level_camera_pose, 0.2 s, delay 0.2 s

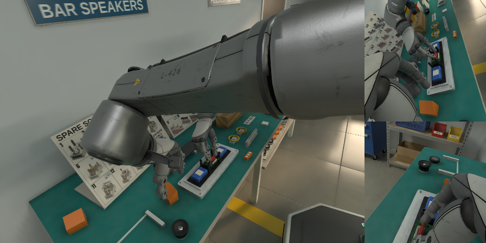R 63 495 590, 28 91 -30, -66 -4 -75, 9, tips 16 32 134, 16 68 136, 7 47 71, -11 45 64. L -64 347 333, 0 100 0, -30 0 -95, 66, tips 12 -10 134, 26 -92 135, 7 -92 135, -11 -44 71. Base. Camera 565, -5 49 87, 99 11 0
R516624397528591470434496425009t500500500i500500500m500500500r500500500 L484587333500600500470500405066t500500500i500500500m500500500r500500500 B500500500

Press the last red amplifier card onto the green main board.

R516624397526592472434496425000t498507498i501493498
